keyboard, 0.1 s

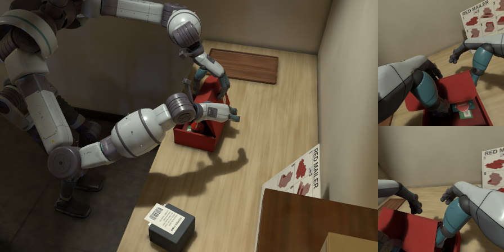R 135 992 1171, 15 69 71, 98 1 -21, 115, tips 24 -18 150, 30 118 155, 6 118 155. L 100 965 1259, -8 99 -13, -99 -6 12, 70, tips 20 -11 153, 30 -102 155, 6 -102 155. Base. Camera 1979, 1 67 74, 100 -2 0

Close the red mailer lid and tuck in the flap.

R> x3 thumb -1 1 0 L> x15 thumb 0 -1 0
